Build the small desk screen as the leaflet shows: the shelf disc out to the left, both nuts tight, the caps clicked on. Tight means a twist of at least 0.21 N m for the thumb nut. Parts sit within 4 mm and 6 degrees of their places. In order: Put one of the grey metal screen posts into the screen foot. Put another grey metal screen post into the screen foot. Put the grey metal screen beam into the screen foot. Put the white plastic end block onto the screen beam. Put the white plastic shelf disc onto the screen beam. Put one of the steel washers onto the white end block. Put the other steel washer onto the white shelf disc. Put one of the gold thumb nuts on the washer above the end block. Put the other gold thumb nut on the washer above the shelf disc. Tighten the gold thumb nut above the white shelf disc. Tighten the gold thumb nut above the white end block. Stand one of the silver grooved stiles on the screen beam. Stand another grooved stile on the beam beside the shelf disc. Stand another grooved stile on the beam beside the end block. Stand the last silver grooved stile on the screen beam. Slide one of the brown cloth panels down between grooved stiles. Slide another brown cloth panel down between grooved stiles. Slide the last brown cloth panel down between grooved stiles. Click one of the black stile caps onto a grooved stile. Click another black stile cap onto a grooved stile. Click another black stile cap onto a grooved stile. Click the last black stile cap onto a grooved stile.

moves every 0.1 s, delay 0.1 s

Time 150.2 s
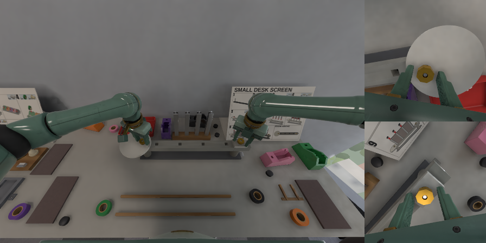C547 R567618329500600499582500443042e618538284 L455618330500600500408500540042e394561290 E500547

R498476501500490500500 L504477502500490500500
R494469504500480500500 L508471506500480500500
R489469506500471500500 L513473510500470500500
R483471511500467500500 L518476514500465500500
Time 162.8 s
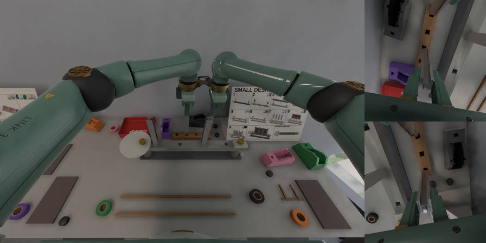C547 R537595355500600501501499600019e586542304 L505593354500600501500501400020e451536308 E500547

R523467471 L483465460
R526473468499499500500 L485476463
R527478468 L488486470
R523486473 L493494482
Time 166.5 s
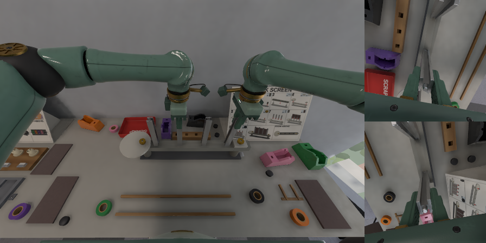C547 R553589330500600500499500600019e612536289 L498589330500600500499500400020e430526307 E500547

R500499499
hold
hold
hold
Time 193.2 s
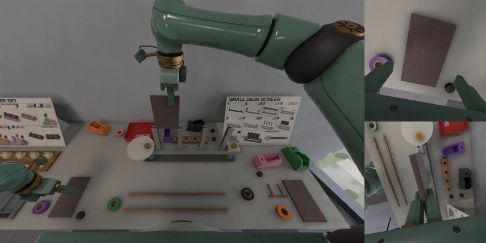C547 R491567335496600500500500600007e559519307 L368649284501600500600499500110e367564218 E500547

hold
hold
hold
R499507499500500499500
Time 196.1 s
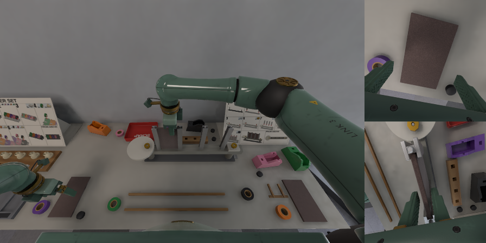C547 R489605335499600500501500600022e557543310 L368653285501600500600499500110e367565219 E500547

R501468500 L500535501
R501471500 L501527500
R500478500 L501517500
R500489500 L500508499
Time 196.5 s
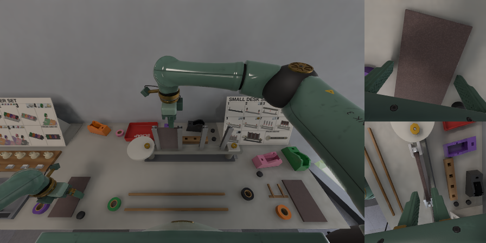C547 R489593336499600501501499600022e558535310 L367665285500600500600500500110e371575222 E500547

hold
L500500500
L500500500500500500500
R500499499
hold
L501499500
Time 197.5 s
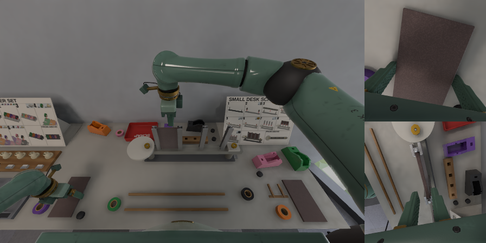C547 R489591335499600500500500600022e557533309 L368666285500600500600500500099e372576222 E500547

L500499500500500500490
L500499500500500500490
hold
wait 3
R508489500500504500500 L500484500e496491496
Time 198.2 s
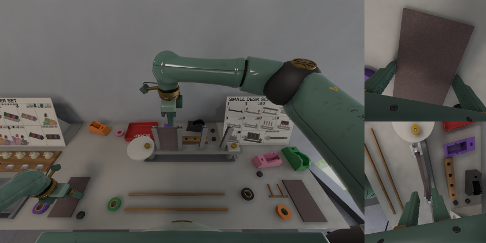C547 R489591335499600500501500600022e557533310 L367666285500600500600500499099e371576222 E500547

R516477501500508500500 L500467501
R523464501500512500500 L502452506
R524460501499514499500 L505448511e486466504
R516471500499510499500 L504463510e497492499
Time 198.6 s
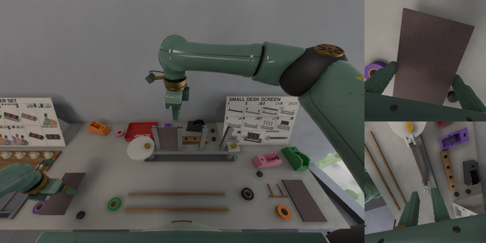C547 R496580336499600501513500599022e563527309 L368652287500600501600500499099e368568221 E500547

Le510522492
L500498501e518537489
Le521539491
Le523539494
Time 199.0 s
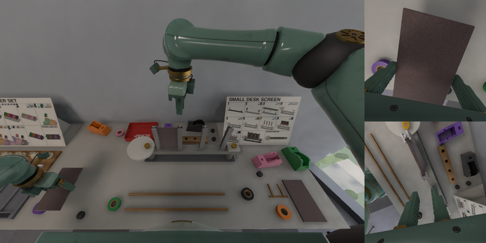C547 R499576336500600500519500598022e566522308 L369646289501600500600499499099e370572218 E500547

R501499500500500500512 L501500500e525538497
R507486501500504500500 L505485506e513520504
R517467501500511500500 L512463514e493493511
R525453501500516500500 L519447520e478472518
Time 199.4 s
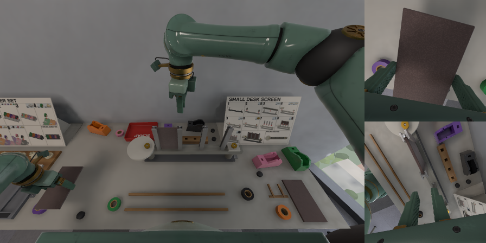C547 R499574336500600500521500598022e566520307 L369644289501600500600499499099e379585217 E500547

R528449501500517500500 L526444521e473462523
R528451501500517500500 L531447523e474458528
R527454501500516499500 L536451524
R523463501499513499500 L537457523
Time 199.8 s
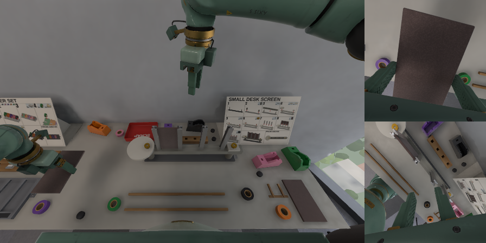C547 R511552336499600500546500589034e574507302 L381620300499600500600501499099e369572226 E500547

R517476501499509500500 L536464519e489462533
R512485501500506500500 L534469517e497484529
R508491500500504499500 L535472517e505503533
L537474517e509511537
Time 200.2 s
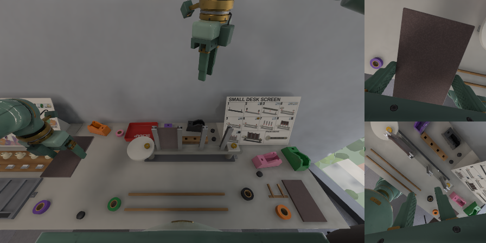C547 R517543337499600500556500583034e577500297 L393607307499600500600501499099e364558240 E500547

L541474519e512510542
L547473520e517506549
L553471523503500499500e519500550
L556473525511503496500e518500541
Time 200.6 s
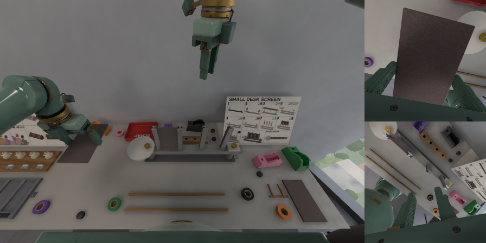C547 R518542337500600500557500582034e577499297 L410596314500600500600500499099e370561258 E500547

L558475526520506493500e519510530
L560476527526508491500e523523524
L562477527530509490500e530533522
L564479526531509489500e538542519
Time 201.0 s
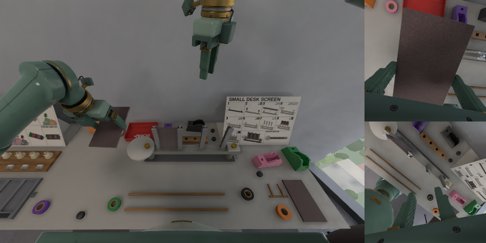C547 R518542337500600500557500582034e577499297 L437584326509596527599493489099e378565273 E500547

L565480525531509489500e547549516
L564480524531509489500e556553510
L565481522531509490500e562555502
L565482519531509490500e566554491
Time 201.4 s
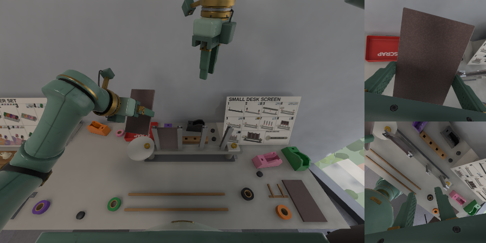C547 R518542337500600500557500582034e577499297 L464577336528574561595487472099e397583281 E500547

L565483516531509490500
L565485514531509490500
L564487510531509489500
L562490505531508490500
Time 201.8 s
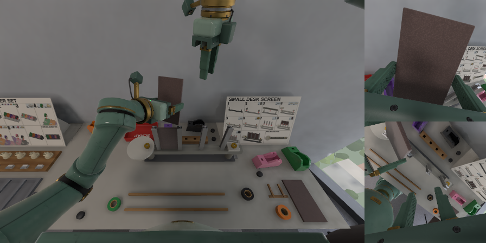C547 R518542337500600500557500582034e577499297 L492570343545539580589491455099e420599277 E500547

L556493498529508491500
L543498491523507493500
L528501488516505495500
L512502492
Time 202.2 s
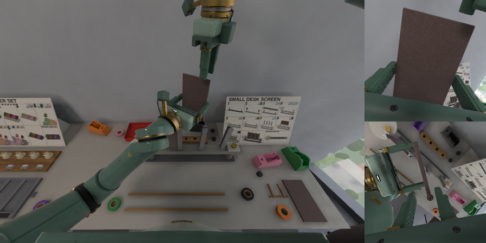C547 R518542337500600500557500582034e577499297 L511568342555507583583498445099e428606270 E500547

L503501497503501499500
hold
hold
R501512499
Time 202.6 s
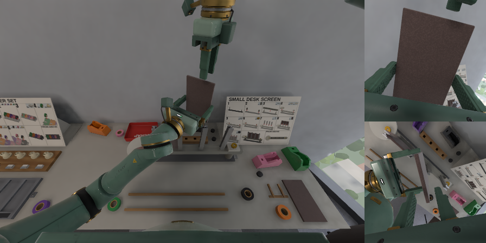C547 R518542337500600500557500582034e577499297 L515569340557500582582500443099e429608268 E500547

R502524499
R501529499
R500525499
R500515499
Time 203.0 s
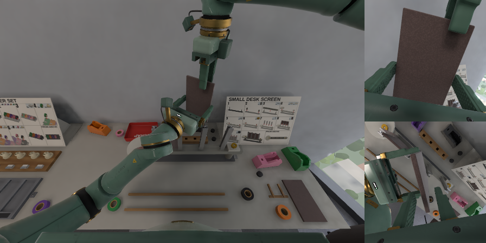C547 R519551337500600500557500582034e579503298 L515569341557500582582500443099e429608268 E500547

hold
hold
hold
R500499499500500500466
hold
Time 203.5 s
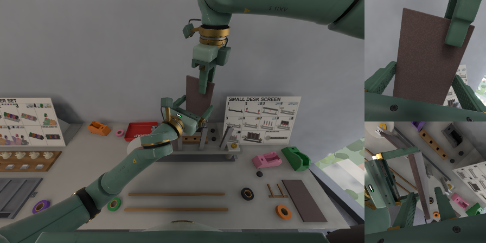C547 R519554337500600500557500582034e580505299 L515569341557500582582500443099e429608268 E500547

hold
hold
hold
hold
L500500499500500500514
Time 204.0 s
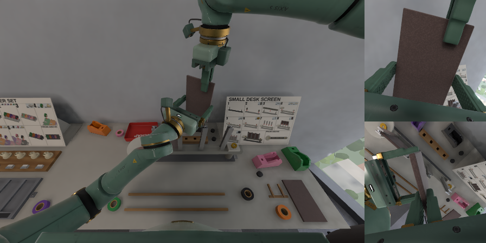C547 R519553337500600500557500582007e580505299 L515569341557500582582500443099e429608268 E500547

hold
hold
hold
L498499497
L494499492e492500497
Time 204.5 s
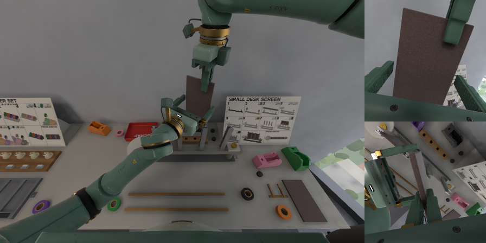C547 R519553337500600500557500582007e580505299 L515569340557500582582500443110e429608267 E500547

L493500491
L496500494
hold
R500500500
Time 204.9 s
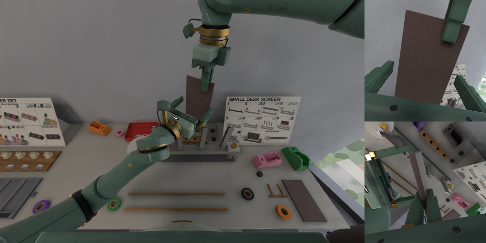C547 R519553337500600500557500582007e580505299 L513569338557500582582500443110e426608266 E500547

hold
R505500502500497501500 L496498501499500502500
R516500505500490501500 L488496502496501504500
R530502510500482500500 L475500506490501508500
